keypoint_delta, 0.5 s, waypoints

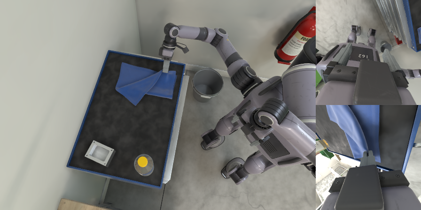R 42 1012 608, -12 82 -56, 20 57 80, 4. L 320 777 207, 0 100 0, -54 0 84, 94. Camera 1070, 0 93 37, 100 0 0

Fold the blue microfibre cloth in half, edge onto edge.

R502514505500503504498498497 L500500500
